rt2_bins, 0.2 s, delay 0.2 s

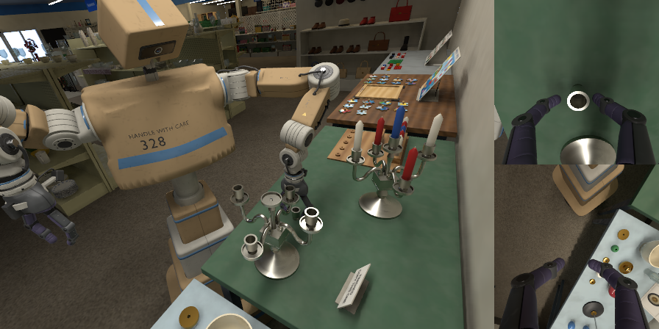R 288 -325 261, 0 0 -100, 62 78 1, 36, tips 0 -27 146, 0 26 146. L 315 300 27, 0 -1 -100, 87 49 0, 49, tips 0 33 146, 0 -33 147. Base. Camera 833 -74 637, -78 33 -53, 45 88 -12

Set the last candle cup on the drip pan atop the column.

0 128 128 128 128 128 128 182 128 128 128 128 128 128 129 130 128 128 128 128 174 128 124 128 128 132 128 128 128 128
